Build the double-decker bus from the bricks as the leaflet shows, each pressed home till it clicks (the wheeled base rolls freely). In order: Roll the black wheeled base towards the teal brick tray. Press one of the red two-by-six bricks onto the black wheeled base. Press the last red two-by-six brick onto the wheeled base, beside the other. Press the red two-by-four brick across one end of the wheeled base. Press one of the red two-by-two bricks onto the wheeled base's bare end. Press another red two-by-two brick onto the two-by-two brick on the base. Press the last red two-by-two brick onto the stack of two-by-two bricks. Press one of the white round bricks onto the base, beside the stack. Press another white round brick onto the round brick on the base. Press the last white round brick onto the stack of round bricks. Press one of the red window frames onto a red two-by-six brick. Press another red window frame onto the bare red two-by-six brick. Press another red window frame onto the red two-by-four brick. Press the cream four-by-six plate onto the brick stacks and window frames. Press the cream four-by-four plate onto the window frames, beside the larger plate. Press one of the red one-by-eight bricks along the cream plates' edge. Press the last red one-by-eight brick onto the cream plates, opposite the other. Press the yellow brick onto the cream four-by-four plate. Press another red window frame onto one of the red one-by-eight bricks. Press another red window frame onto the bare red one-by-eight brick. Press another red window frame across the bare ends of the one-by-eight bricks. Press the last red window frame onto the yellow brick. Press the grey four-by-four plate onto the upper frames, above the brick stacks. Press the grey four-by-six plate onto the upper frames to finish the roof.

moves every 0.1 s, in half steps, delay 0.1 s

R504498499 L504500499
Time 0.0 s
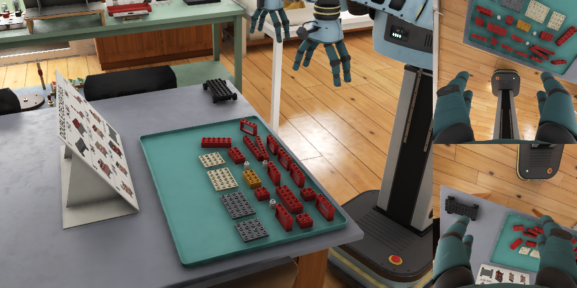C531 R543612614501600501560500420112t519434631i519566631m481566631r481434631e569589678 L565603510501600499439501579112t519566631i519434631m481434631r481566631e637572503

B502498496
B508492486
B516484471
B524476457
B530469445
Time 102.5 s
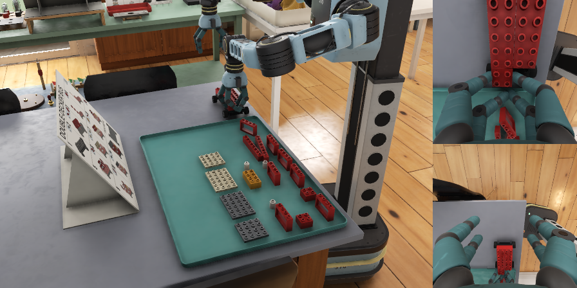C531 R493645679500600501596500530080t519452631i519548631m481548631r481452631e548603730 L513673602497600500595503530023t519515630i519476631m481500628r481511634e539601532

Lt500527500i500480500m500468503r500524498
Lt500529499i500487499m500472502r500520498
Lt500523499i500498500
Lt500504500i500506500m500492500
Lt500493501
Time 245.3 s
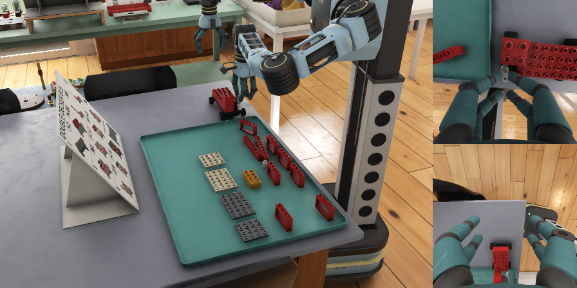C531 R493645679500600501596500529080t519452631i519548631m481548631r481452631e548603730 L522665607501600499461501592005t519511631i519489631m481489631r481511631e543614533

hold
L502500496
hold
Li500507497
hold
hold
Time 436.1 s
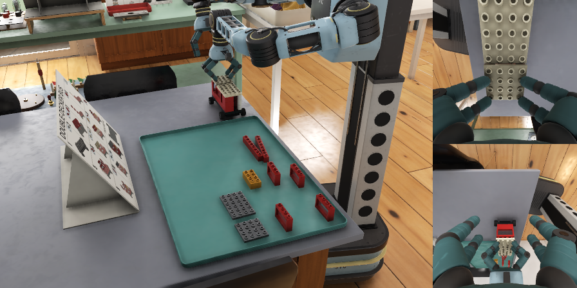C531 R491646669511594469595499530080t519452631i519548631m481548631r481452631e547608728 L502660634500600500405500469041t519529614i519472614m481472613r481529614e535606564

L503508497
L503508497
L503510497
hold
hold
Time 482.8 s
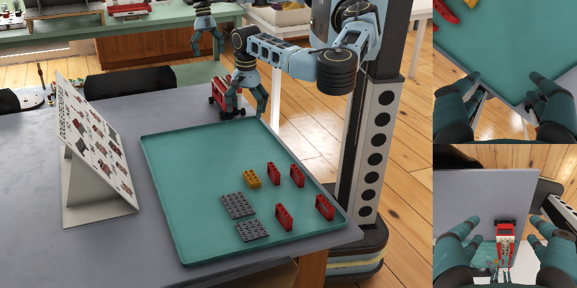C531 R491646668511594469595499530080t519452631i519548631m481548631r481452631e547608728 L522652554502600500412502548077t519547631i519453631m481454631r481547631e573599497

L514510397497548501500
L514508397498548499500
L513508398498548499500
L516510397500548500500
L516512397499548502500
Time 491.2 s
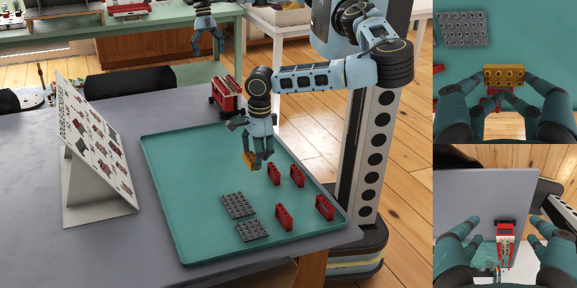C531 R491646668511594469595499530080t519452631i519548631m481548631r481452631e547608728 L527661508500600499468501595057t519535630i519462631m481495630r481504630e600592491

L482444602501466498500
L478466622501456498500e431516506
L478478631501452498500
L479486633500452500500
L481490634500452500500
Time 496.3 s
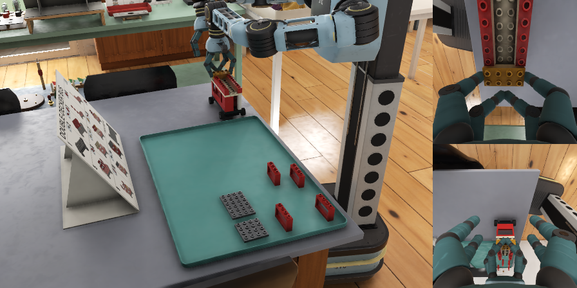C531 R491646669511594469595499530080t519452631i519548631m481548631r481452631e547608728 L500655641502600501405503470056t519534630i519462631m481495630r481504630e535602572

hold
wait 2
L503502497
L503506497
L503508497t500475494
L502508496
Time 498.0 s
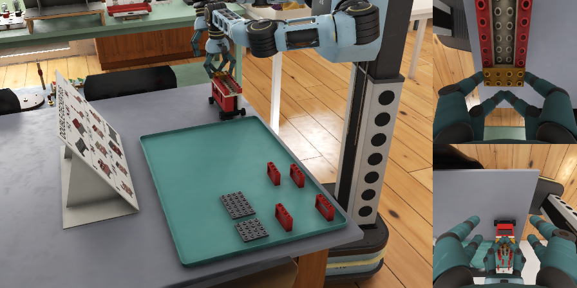C531 R491646669511594469595499530080t519452631i519548631m481548631r481452631e547608728 L500656641503600501405503470056t519534630i519462631m481495630r481504630e535602573

L501520498
L501520498t500474493i500542486
L501520498
hold
L503518499
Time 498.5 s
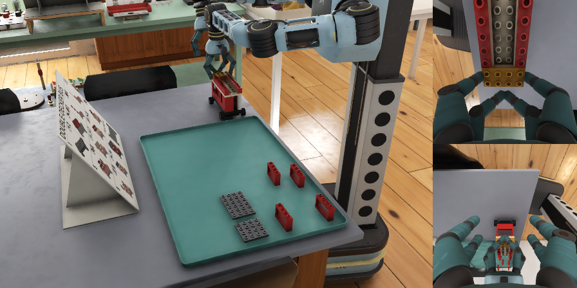C531 R491646669511594469595499530080t519452631i519548631m481548631r481452631e547608728 L499657641503600500405503470056t519534630i519461631m481495630r481504630e535603573

L503520499
hold
L501520498502500501500
L501522498
hold
hold
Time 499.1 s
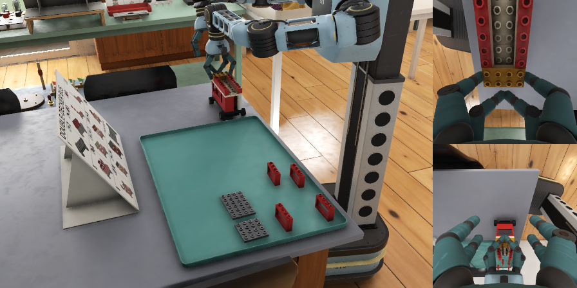C531 R491646669511594469595499530080t519452631i519548631m481548631r481452631e547608728 L500657641503600500405502470056t519534629i519462631m481495630r481504630e535603573

hold
hold
L501504498502500501500t499477495i500539489m500531479r500470479
L503506499t499482497i500532493m500525484r500476485
L503506499t500485498i500527495m500521488r500480488
L503504499t500490500i500519498m500515493r500486493
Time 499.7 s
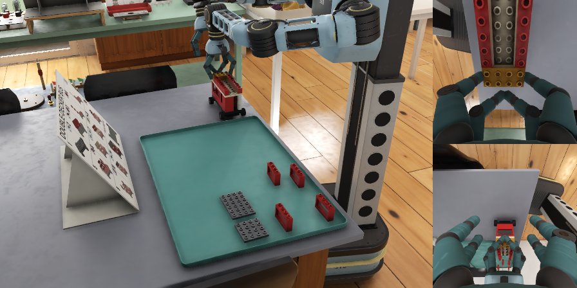C531 R491646669511594469595499530080t519452631i519548631m481548631r481452631e547608728 L500657641503600500405502470056t519534630i519461630m481495630r481505630e535602573

L503502497t500496500i500506500m500505498r500495498
Lt500501500i500499500m500499500r500501500
Lt500502500i500497500m500497500r500503500
Lt500504500i500495500m500496500r500504500
Lt500516500i500484500m500473500r500527500
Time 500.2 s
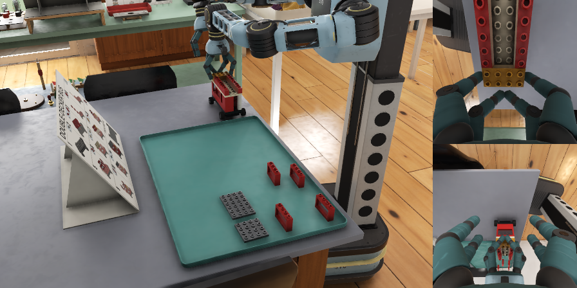C531 R491646669511594469595499530080t519452631i519548631m481548631r481452631e547608728 L500657641502600500405502470061t519537630i519459631m481492631r481507631e535603572

L503500499502500501500t500520500i500481500m500462500r500538500
Lt500512501i500489500r500534500
Lt500500501i500499500r500521499
Lt500493500i500507500m500491499
Lt500494500i500509500r500504500
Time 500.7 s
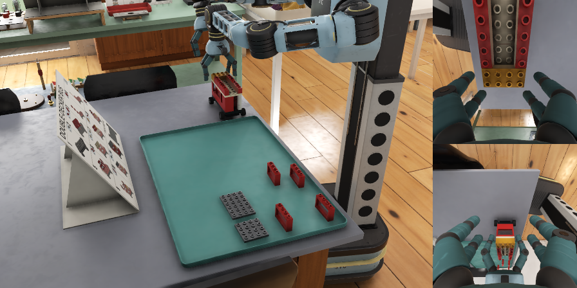C531 R491646669511594469595499530080t519452631i519548631m481548631r481452631e547608728 L500657641502600501405502470093t519553631i519444631m481457632r481543631e535603572

Lr500502500
hold
hold
L503478499
L502456495
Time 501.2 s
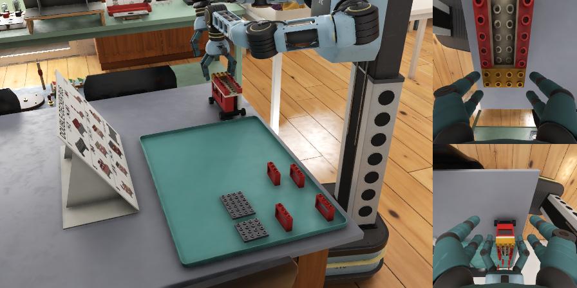C531 R491646669511594469595499530080t519452631i519548631m481548631r481452631e547608728 L500657641502600501405502470079t519547631i519452631m481454631r481546631e535603572

L510434474
L518432445
L528450414
L532476390
L536498378
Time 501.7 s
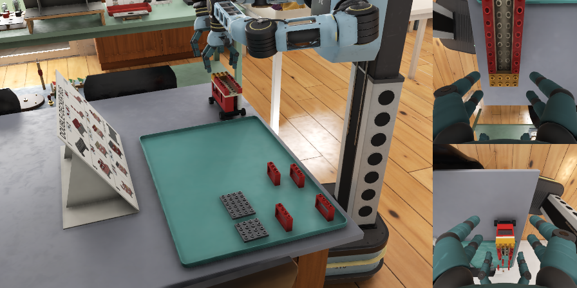C531 R491646669511594469595499530080t519452631i519548631m481548631r481452631e547608728 L502646632501600501405502470079t519547631i519452631m481453631r481546631e533599564

L536508371
L536512371
L536514371499502497500t500494500i500506500m500506500r500494500
L539514370t500488500i500512500m500512500r500488500
L540514369498502499500t500488500i500512500m500512500r500488500
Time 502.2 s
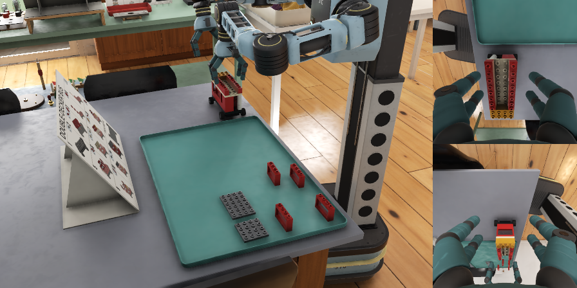C531 R491646669511594469595499530080t519452631i519548631m481548631r481452631e547608728 L509648607501600502405502470074t519545631i519455631m481456631r481544631e537602538

L541514369t500488500i500512500m500512500r500488500
L542514372498502499500t500488500i500512500m500512500r500488500
L542512374t500488500i500512500m500512500r500488500
L541512376t500498500i500503500m500504500r500496500
L541514376t500495499i500509498m500509498r500491498
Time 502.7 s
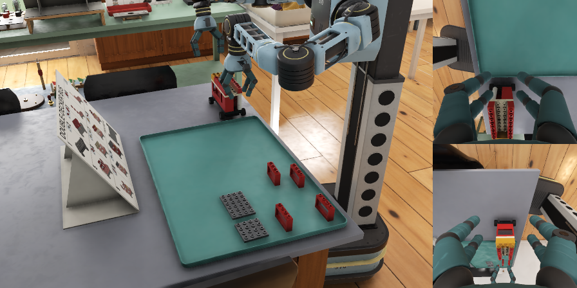C531 R491646668511594469595499530080t519452631i519548631m481548631r481452631e547608728 L516650582501600502404501471037t519526631i519472631m481473631r481527631e550603515

L543516375498502499500t500499500i500502500m500502500r500498500
L542516374t500494499i500507499m500507499r500493499
L540514373498502499500t500499501i500501501m500500501r500500501
L538514372t500497499i500504499m500504499r500496499
L540512373t500501501i500499501m500498501r500502501
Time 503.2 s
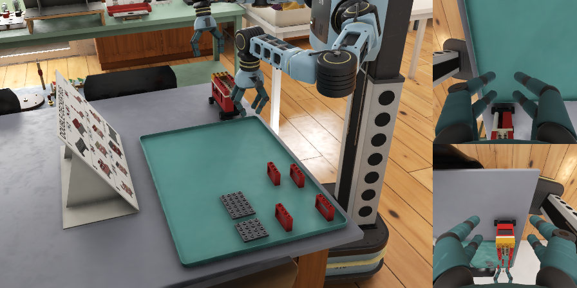C531 R491646668511594469595499530080t519452631i519548631m481548631r481452631e547608728 L524653557500600501404501472029t519522631i519477631m481478631r481522631e571600499

L541514376498502499500m500499500r500501500
L541512376
L540512378m500499500r500501500
L538510377
L538514377
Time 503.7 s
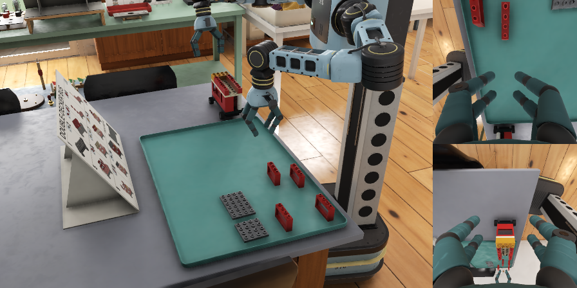C531 R491646668511594469595499530080t519452631i519548631m481548631r481452631e547608728 L531656532501600501404501473031t519523632i519476631m481477631r481523631e595594491

L536518378
L532532396
L523542420497502501500
L517546453
L508542477
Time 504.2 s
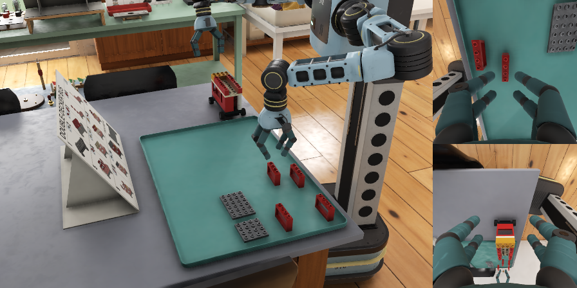C531 R491646668511594469595499530080t519452631i519548631m481548631r481452631e547608728 L537662510501600501404501474031t519523632i519476631m481477631r481523631e609588491

L506528492
hold
L502504501
hold
hold
hold
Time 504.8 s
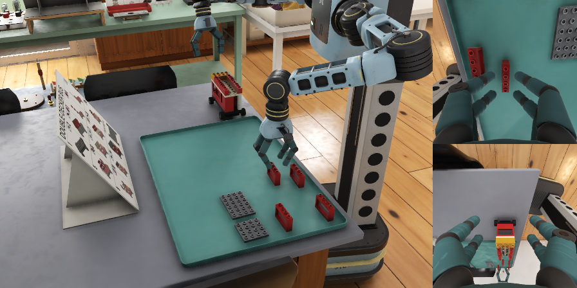C531 R491646668511594469595499530080t519452631i519548631m481548631r481452631e547608728 L538667508501600500403501474031t519523632i519476631m481477631r481523631e609588491

hold
L500498504
hold
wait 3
L503516499
L501532498502500501500
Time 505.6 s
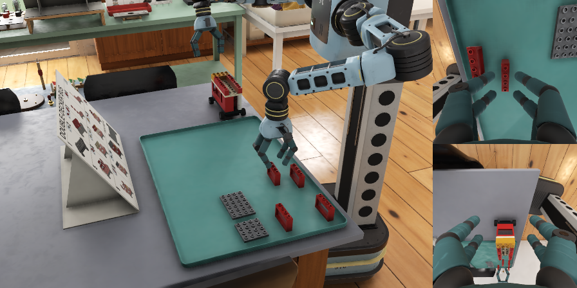C531 R491646668511594469595499530080t519452631i519548631m481548631r481452631e547608728 L538667509501600500403501474031t519523632i519476631m481477631r481523631e609588491

L502540496
L501534498
L503522499
hold
hold
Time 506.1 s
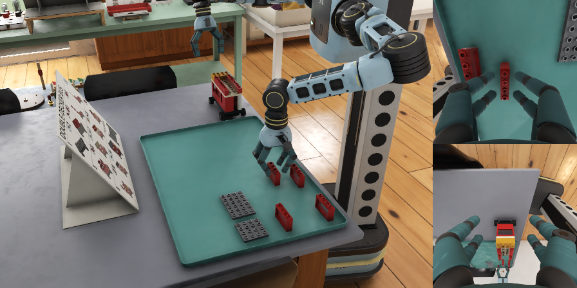C531 R491646668511594469595499530080t519452631i519548631m481548631r481452631e547608728 L538673508501600501403501474031t519523632i519476631m481477631r481523631e607589491

hold
hold
Lt500494499i500506499m500505500r500495500
hold
Lt500494500i500506500
Lt500495500i500505500m500505500r500495500
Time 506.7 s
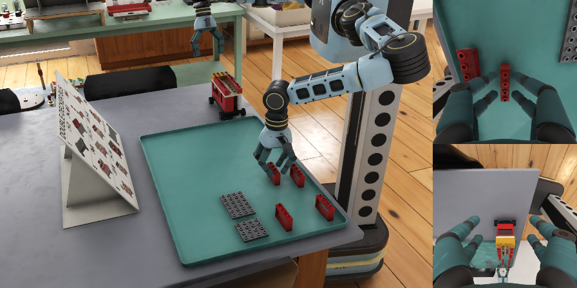C531 R491646668511594469595499530080t519452631i519548631m481548631r481452631e547608728 L538673508500600501403501474021t519518631i519481631m481481631r481519631e607589491

Lt500496500i500504500m500505500r500495500
Lt500495500i500505500
Lt500495500i500505500m500505500r500495500
Lt500499500i500501500m500501500r500499500
Lt500491496i500514494m500515494r500486494
Lt500482491i500528485m500528485r500473485
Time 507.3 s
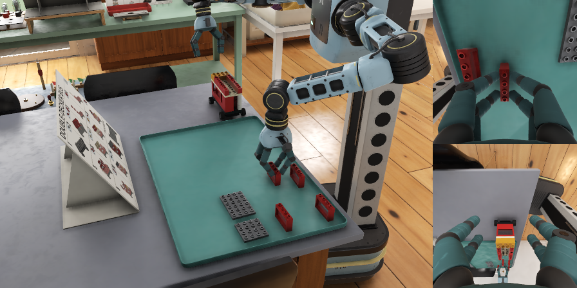C531 R491646668511594469595499530080t519452631i519548631m481548631r481452631e547608728 L538673508500600501403501474013t519514632i519485632m481485631r481515631e607589491

Lt500476486i500536477m500535477r500465477
Lt500478487r500466478
hold
Lt500479488r500467479
hold
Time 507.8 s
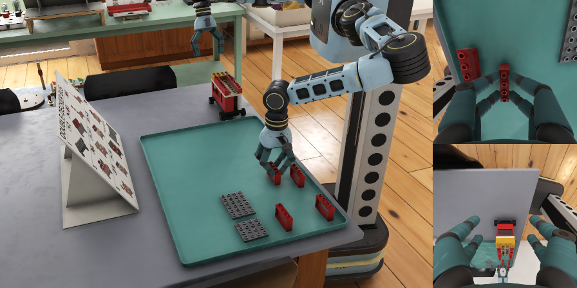C531 R491646668511594469595499530080t519452631i519548631m481548631r481452631e547608728 L538673508500600501403501474009t519511630i519486631m481487631r481512630e607589491

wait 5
L502478501
L502452501
L501418503
L501394507
L494386524
L487392544501500498500
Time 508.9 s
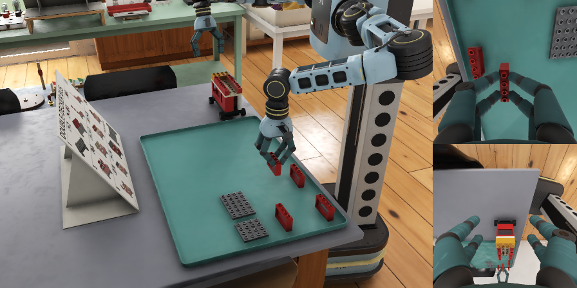C531 R491646668511594469595499530080t519452631i519548631m481548631r481452631e547608728 L538663509500600501403500474009t519511630i519486631m481487631r481512630e610587491

L475416574
L469440598
L463464615
L460476622501498498500
L460484627e384536509
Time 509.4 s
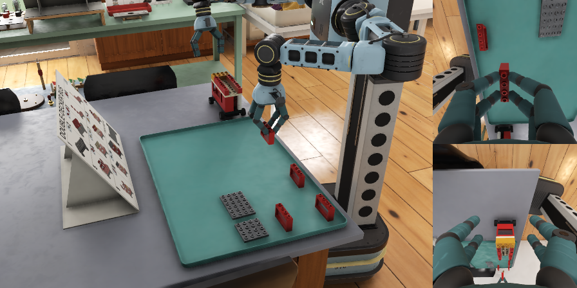C531 R491646668511594469595499530080t519452631i519548631m481548631r481452631e547608728 L533647523501600501403501474009t519511630i519486631m481487631r481512630e603589491

L459484629t500480490i500535477
L458482626
L458480626503500499500
L459482624
L460482627
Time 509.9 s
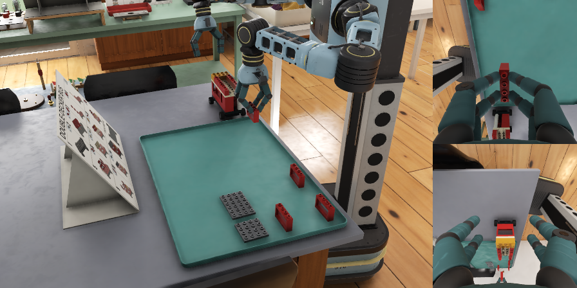C531 R491646668511594469595499530080t519452631i519548631m481548631r481452631e547608728 L524644548502600501404502473009t519511630i519486631m481487630r481512630e579596495

L462484628
L460484627503498499500
L460482627
L458482626
L458482626e413490601
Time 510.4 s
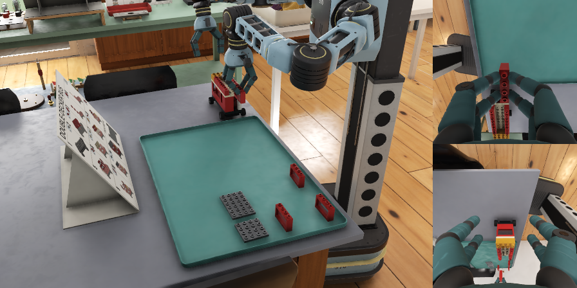C531 R491646668511594469595499530080t519452631i519548631m481548631r481452631e547608728 L515640574503600502404504472009t519511630i519486631m481487630r481512630e555600509

L458482626
L458480626502500501500
L460482627e439466611
L461486625
L465496620
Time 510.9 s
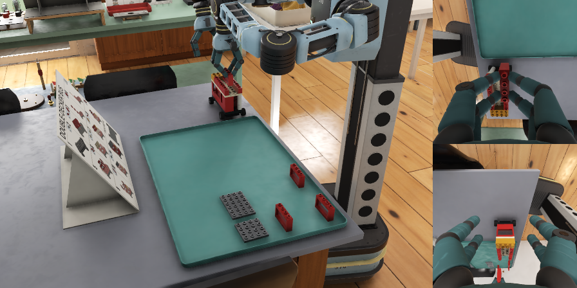C531 R491646668511594469595499530080t519452631i519548631m481548631r481452631e547607728 L507637599504600502404505472008t519511630i519487631m481487630r481512630e539597531

L471516599
L479536572
L486546540
L494546517
L498532504
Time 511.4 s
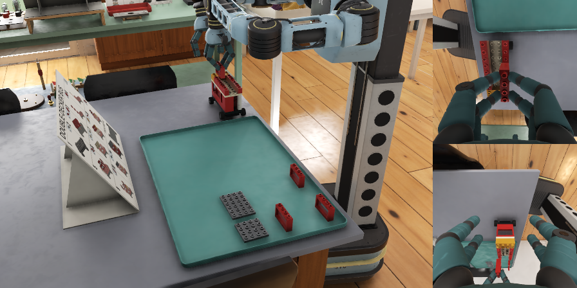C531 R491646669511594469595499530080t519452631i519548631m481548631r481452631e547608728 L501640619504600502404505472008t519511630i519487631m481488630r481512630e533595549

hold
hold
hold
hold
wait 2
L504498495
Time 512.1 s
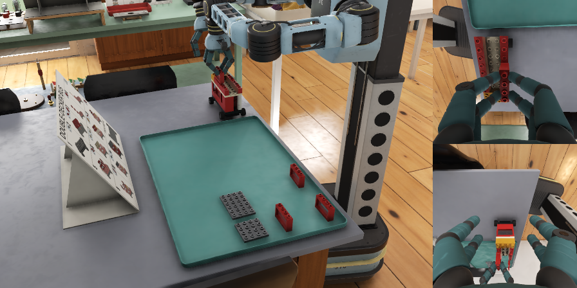C531 R491646669511594469595499530080t519452631i519548631m481548631r481452631e547608728 L500644619504600503404504472008t519511630i519487631m481488630r481512630e534597549

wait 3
L502500496
hold
hold
L502500501500498500500
L502502505
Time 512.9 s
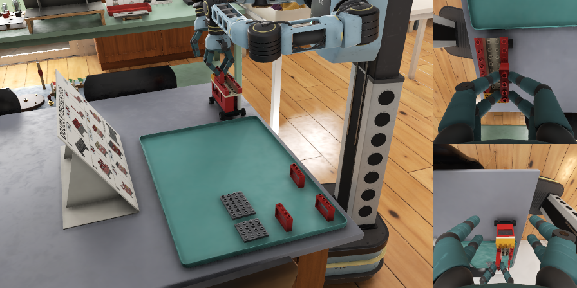C531 R491646669511594469595499530080t519452631i519548631m481548631r481452631e547608728 L500644619504600503404504472008t519511630i519487631m481488630r481512630e534597549

L504502506
L504504506
hold
L502502501t499481490i500535476
hold
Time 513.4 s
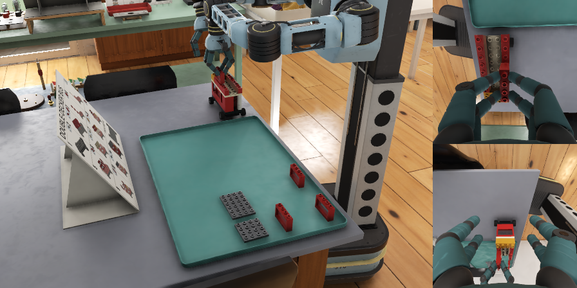C531 R491646669511594469595499530080t519452631i519548631m481548631r481452631e547608728 L501645620504600503404504471008t519511630i519487631m481488630r481512630e533597550

hold
hold
hold
hold
hold
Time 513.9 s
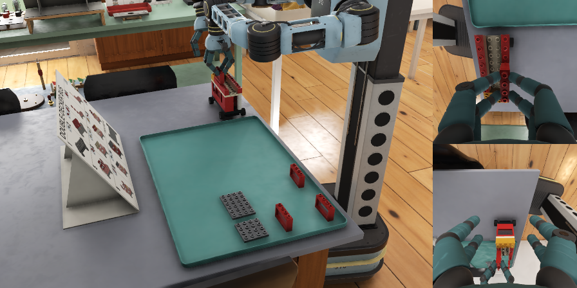C531 R491646669511594469595499530080t519452631i519548631m481548631r481452631e547608728 L500645620504600503404504471008t518512630i519487630m481488630r481512630e533597550

L502498496
L502498496498498499500
L502498495497498501500
hold
L504500495
hold
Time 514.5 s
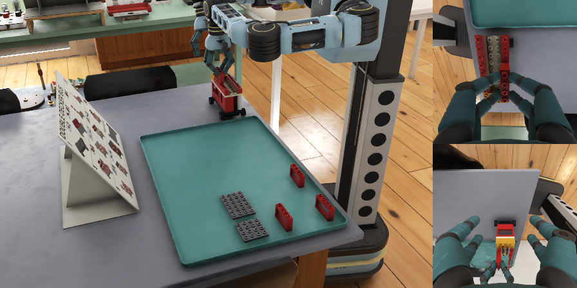C531 R491646669511594469595499530080t519452631i519548631m481548631r481452631e547608728 L500645620503600502405504470008t518512630i519487630m481488630r481512630e533597550

hold
hold
hold
L503496499
L503492499
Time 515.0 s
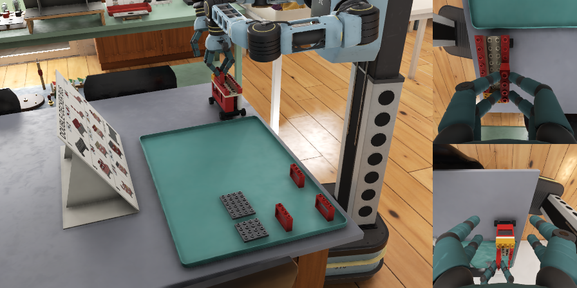C531 R491646669511594469595499530080t519452631i519548631m481548631r481452631e547608728 L501645619503600502405503470008t518512630i519487630m481488630r481512630e534597550

L503492497501498503500
L502494495
L502498495
hold
hold
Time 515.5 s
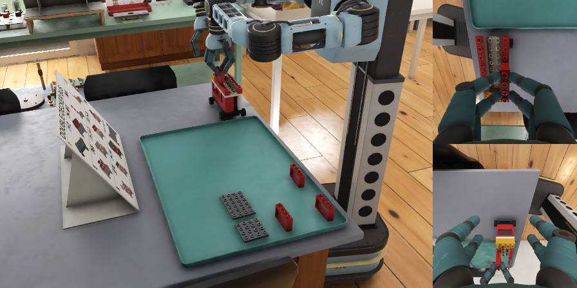C531 R491646669511594469595499530080t519452631i519548631m481548631r481452631e547608728 L501644619502600502405503470008t518512630i519487630m481488630r481512630e534597549

hold
L503502497502502501500
L502504496501502503500
hold
L502502496
hold
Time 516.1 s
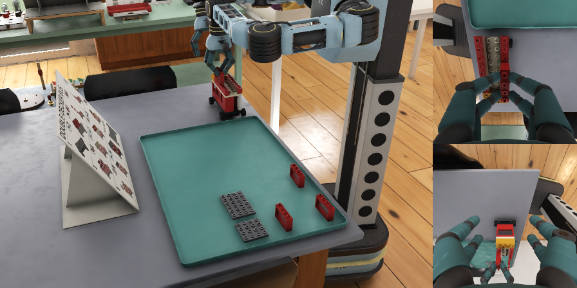C531 R491646669511594469595499530080t519452631i519548631m481548631r481452631e547608728 L501645619501600502405502470008t518512630i519487630m481488630r481512630e534597548

hold
hold
L504498500
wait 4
L503500497
L502502496t501480491m500534477
L502504496
L502506496
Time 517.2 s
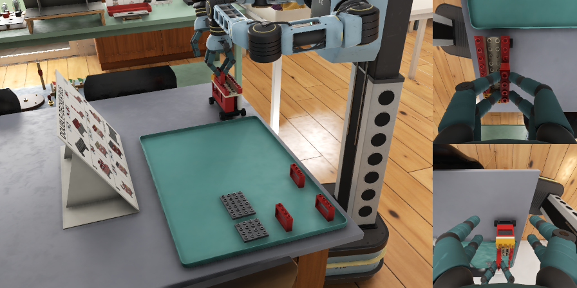C531 R491646669511594469595499530080t519452631i519548631m481548631r481452631e547608728 L501645619501600502405502470008t518512630i519487630m481488630r481512630e534597548

L503508499
hold
L503506499
hold
hold
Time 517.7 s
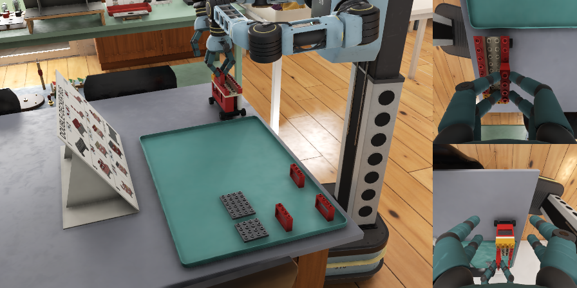C531 R491646669511594469595499530080t519452631i519548631m481548631r481452631e547608728 L501646619501600502405501470008t519512630i519487630m481488630r481513630e534597548

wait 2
L503510499
L503514499
hold
L503514497
L503512497
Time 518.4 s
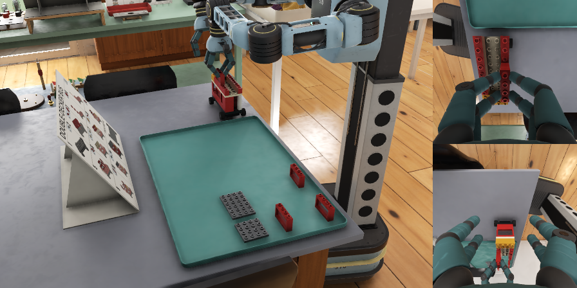C531 R491646669511594469595499530080t519452631i519548631m481548631r481452631e547608728 L501646619501600502405501470008t519512630i519488630m481488630r481513630e534598548

L503514497t500480490i500533478
hold
L503516499
hold
L503518499t500478488i500532480m500532479
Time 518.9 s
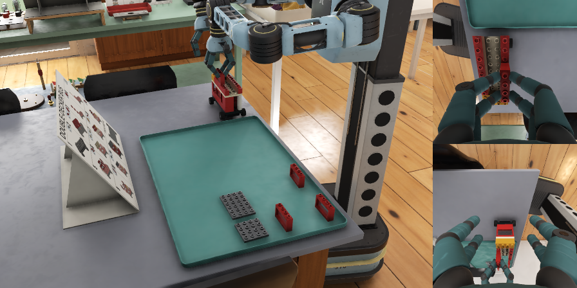C531 R491646669511594469595499530080t519452631i519548631m481548631r481452631e547608728 L501646619500600502405501470008t519512630i519488630m481488630r481513630e534598548

hold
hold
hold
L501504498
L503506497
L503504497
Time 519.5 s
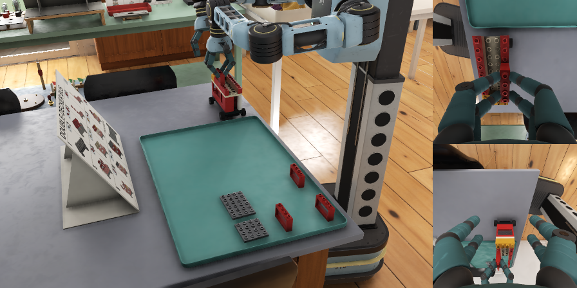C531 R491646669511594469595499530080t519452631i519548631m481548631r481452631e547608728 L501646619501600503404501470008t519512630i519487630m481488630r481513630e534598548

L503502497t500483492i500526486m500526486r500474486
Lt500494497i500509496m500509496r500490496
Lt500501500i500499500m500499500r500501500
Lt500503500i500497500m500497500r500503500
Lt500505500i500496500m500496500r500505500
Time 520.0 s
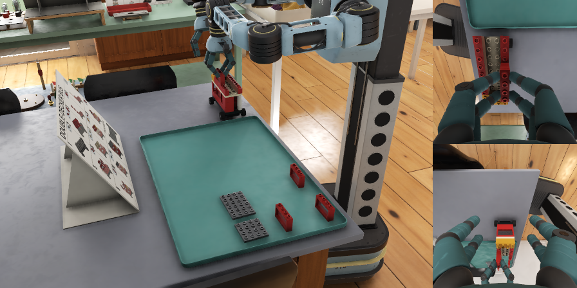C531 R491646669511594469595499530080t519452631i519548631m481548631r481452631e547608728 L501646619501600502405502470011t519513630i519486630m481486630r481514630e534598548

Lt500507501i500493500m500493500r500507500
Lt500507501m500493500r500507500
Lt500504501i500496501r500505501
Lm500498501
hold
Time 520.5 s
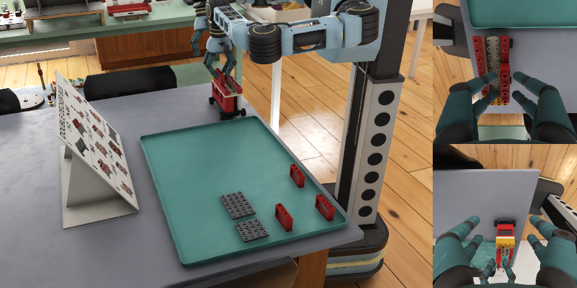C531 R491646669511594469595499530080t519452631i519548631m481548631r481452631e547608728 L501647619501600502405502470026t519521631i519479630m481479630r481522631e534598548

hold
L503478497r500499500
L505458494
L516442470
L528444443
L541466413
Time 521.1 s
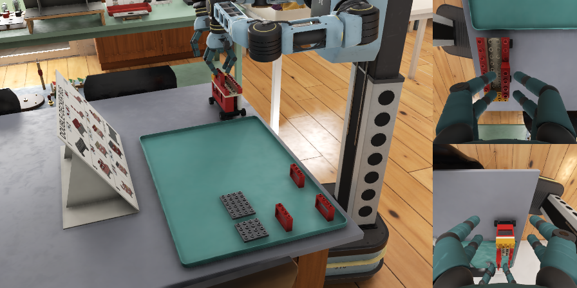C531 R491646669511594469595499530080t519452631i519548631m481548631r481452631e547608728 L501642618501600502405502470027t519522631i519478631m481478631r481522631e534596547

L550492393
L555514384
L555522382
L557526383
L560526382
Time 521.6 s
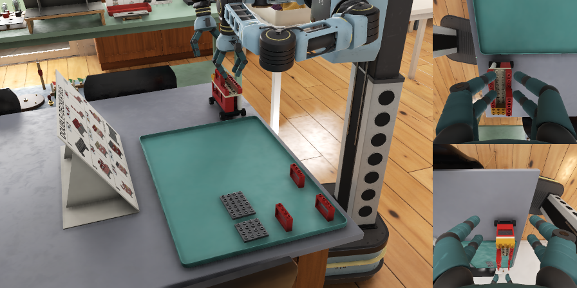C531 R491646668511594469595499530080t519452631i519548631m481548631r481452631e547608728 L510640598500600503405501470027t519522631i519478631m481478631r481522631e541596527

L562526381
L561524380
L558524381
L555522382
L555524384496502498500
